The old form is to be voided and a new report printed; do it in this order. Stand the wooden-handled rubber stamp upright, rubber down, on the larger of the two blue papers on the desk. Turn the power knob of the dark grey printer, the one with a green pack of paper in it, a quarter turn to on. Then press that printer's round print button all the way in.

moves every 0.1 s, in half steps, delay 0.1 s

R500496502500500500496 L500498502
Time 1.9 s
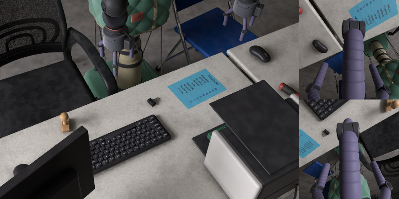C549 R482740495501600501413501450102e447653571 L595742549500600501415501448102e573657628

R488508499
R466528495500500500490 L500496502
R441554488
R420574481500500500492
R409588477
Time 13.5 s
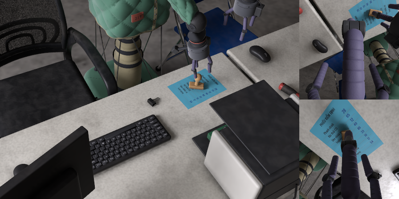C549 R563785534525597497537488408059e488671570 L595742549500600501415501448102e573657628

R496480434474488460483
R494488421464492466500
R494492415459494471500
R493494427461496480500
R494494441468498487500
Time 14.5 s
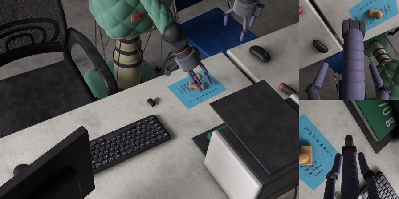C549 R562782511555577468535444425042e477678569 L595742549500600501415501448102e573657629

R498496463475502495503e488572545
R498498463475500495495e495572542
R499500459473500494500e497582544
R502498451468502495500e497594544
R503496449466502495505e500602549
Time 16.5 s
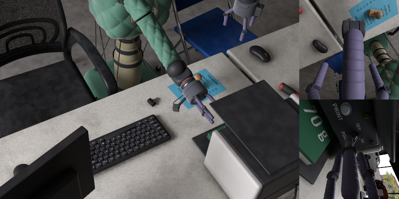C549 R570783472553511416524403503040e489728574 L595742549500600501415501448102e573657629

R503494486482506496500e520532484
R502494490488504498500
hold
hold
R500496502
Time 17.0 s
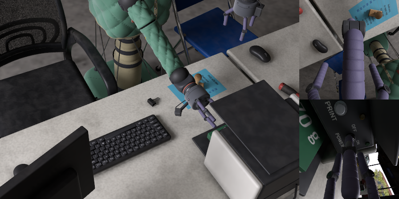C549 R571783470550501413522403511040e491731572 L595742549500600501415501448102e573657629

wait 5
R500496502
hold
hold
R507494485e511510486
R515494468498500500503e520520476
R524496454e527528469
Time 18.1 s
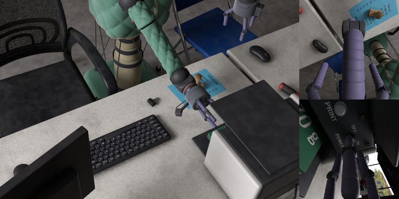C549 R572782468550501413522403512040e492732571 L595742549500600501415501448102e573657629

R527498451500500500500e529532469
R524496456e528534473
R518496465500500500496e520530484
R510494480
hold
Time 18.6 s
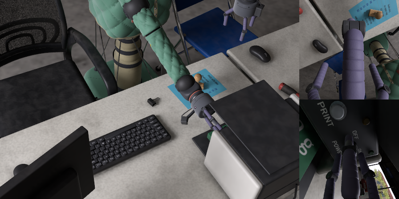C549 R577783460550500413522403512043e496736566 L595743549500600501415501448102e573657629

R500496500500500500506
hold
hold
hold
hold
R498496502500500500461
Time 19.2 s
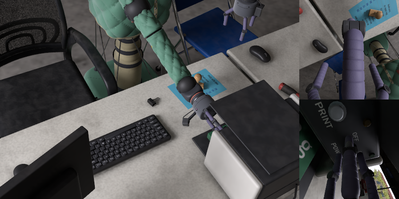C549 R578783459550500413522403512039e497737566 L595742549500600501415501448102e573657629

hold
hold
hold
hold
hold
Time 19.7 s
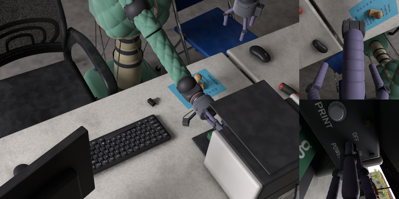C549 R578783458550500413522403512016e497737566 L595742549500600501415501448102e573657629

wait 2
R499494504512500480500
R499494504525500458500
R499494504538500435500
R499492504548500418500
R499492504554500409500
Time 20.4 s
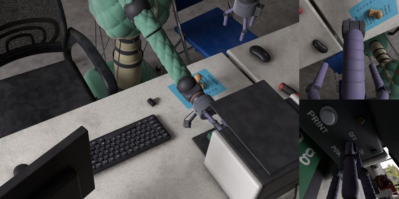C549 R578782458550501413492400495016e497737566 L595742549500600501415501448102e573657629

R499492504555500405500
R499494504557500404500
R499494504557500404500
R499494504554498407500
R499494504551498413500
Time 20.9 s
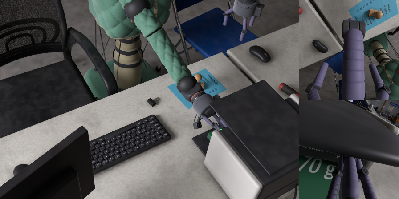C549 R577782458551501414439429464016e497736565 L595742549500600501415501448102e573657629

R499494504544498426500
R499494504536498438500
R501496504523498460500
R501496504513498478500
hold
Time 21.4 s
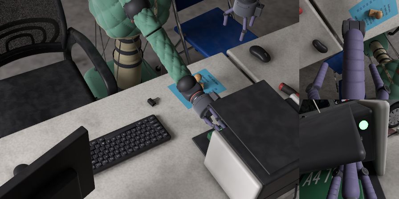C549 R577781458551501414417474451016e497735565 L595742549500600501415501448102e573657629

hold
hold
hold
R499496504500500500500
hold
hold
hold
R499496504500500500516
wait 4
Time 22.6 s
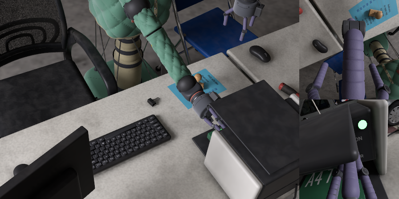C549 R577781458551501414417476450020e497735565 L595742549500600501415501448102e573657629

hold
hold
R491494514
R485496532500500500491
R495498552
R513498562500498502479
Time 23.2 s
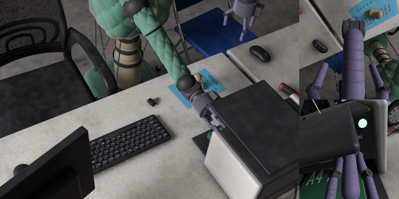C549 R576782461551501414417476450032e496731565 L595742549500600501415501448102e573657629

R542500562
R564500555498500500488
R574502536
R570500517500500500495
R554496497500500500500
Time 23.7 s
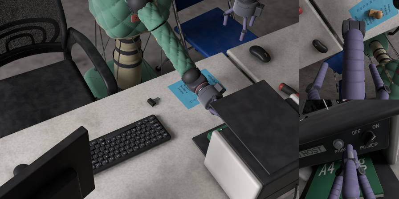C549 R584782471552501414417475450003e501731569 L595742549500600501415501448102e573657628

R538494486
R519494486
hold
hold
hold
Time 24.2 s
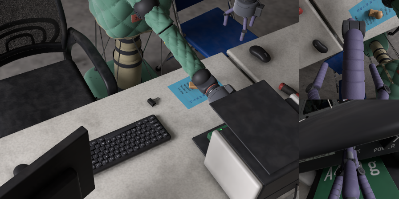C549 R593782469552501414417475450002e506738571 L595742549500600501415501448102e573657629

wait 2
R498496502
hold
R498496500
R497494495
R498494491
R500494492
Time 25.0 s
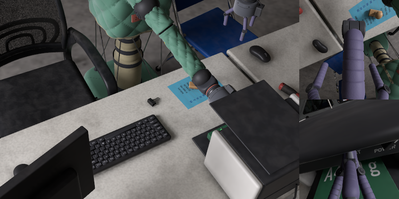C549 R593782468552501414417475450002e506739571 L595742549500600501415501448102e573657629

R502494492e507514495
R501494494e508510493
R501494496e508510493
R499494496
hold
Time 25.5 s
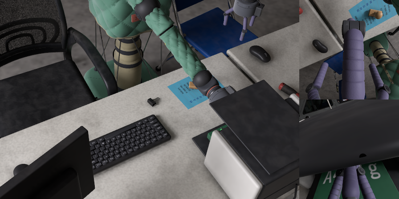C549 R593782466552501414417475450002e507739570 L595742549500600501415501448102e573657628

R498496502
hold
hold
hold
hold
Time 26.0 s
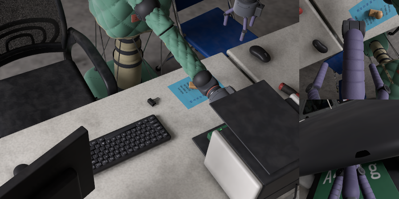C549 R593782466552501414417475450002e507739570 L595742549500600501415501448102e573657628

hold
R485494521502500500500
R472496543503500503514
R456494564509500506503
R443492578515500507530
R432488582522500513500
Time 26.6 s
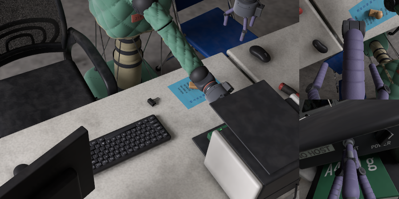C549 R589782473552504414418475449011e504731569 L596743549500600501415501448102e573657628

R427488583529500516532
R426488578531500519500
R429488573531500519534
R438490560527500516500
R452490545522500513500
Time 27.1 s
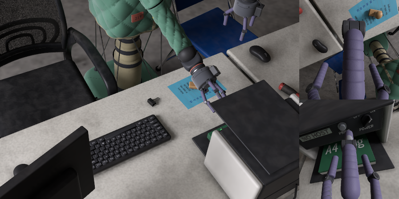C549 R574779489550527418421476444060e493701570 L595742549500600501415501448102e573657628

R467494530516500510500
hold
hold
hold
hold
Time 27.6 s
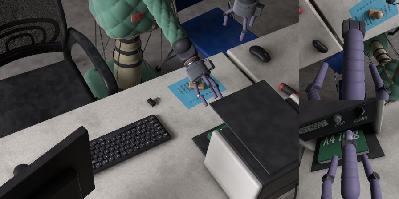C549 R570779492549535420422477442060e490695571 L595742549500600501415501448102e573657628

hold
hold
hold
hold
hold
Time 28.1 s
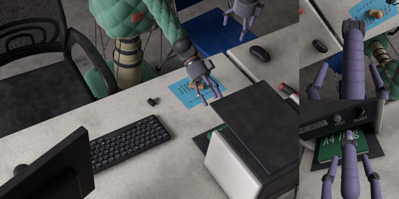C549 R570779492549535420422477442060e490695571 L595742549500600501415501448102e573657628

hold
hold
hold
hold
hold
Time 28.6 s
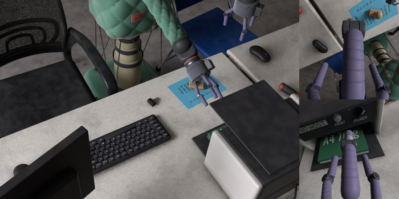C549 R570779492549535420422477442060e490695571 L595742549500600501415501448102e573657628

done
